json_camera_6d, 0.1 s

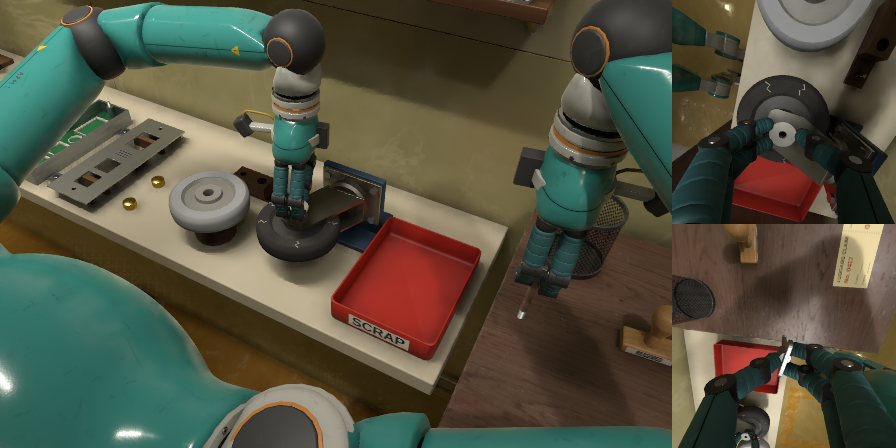R 199 44 534, -1 72 70, -32 66 -68, 2, tips 0 -11 145, 12 13 147, -12 4 145. L -53 -31 770, -2 76 65, 25 -63 74, 22, tips 0 20 146, 12 -19 147, -12 -19 147. Base. Camera 624, 1 -73 -69
{"right": {"position": [0.199, 0.044, 0.534], "rotation": [0.947, 0.231, -0.225, -0.322, 0.656, -0.682], "gripper": 0.002, "thumb": [0.000, -0.011, 0.145], "index": [0.012, 0.013, 0.147], "middle": [-0.012, 0.004, 0.145]}, "left": {"position": [-0.053, -0.031, 0.770], "rotation": [-0.968, -0.181, 0.174, 0.250, -0.628, 0.737], "gripper": 0.022, "thumb": [0.000, 0.020, 0.146], "index": [0.012, -0.019, 0.147], "middle": [-0.012, -0.019, 0.147]}, "base": [0.000, 0.000, 0.000]}

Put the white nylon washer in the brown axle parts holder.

{"right": {"position": [0.199, 0.044, 0.534], "rotation": [0.946, 0.231, -0.225, -0.323, 0.656, -0.682], "gripper": 0.000, "thumb": [0.000, 0.003, 0.138], "index": [0.012, 0.000, 0.142], "middle": [-0.012, -0.006, 0.141]}, "left": {"position": [-0.053, -0.031, 0.770], "rotation": [-0.968, -0.181, 0.174, 0.250, -0.628, 0.737], "gripper": 0.006, "thumb": [0.000, 0.011, 0.142], "index": [0.012, -0.012, 0.144], "middle": [-0.012, -0.013, 0.144]}, "base": [0.000, 0.000, 0.000]}
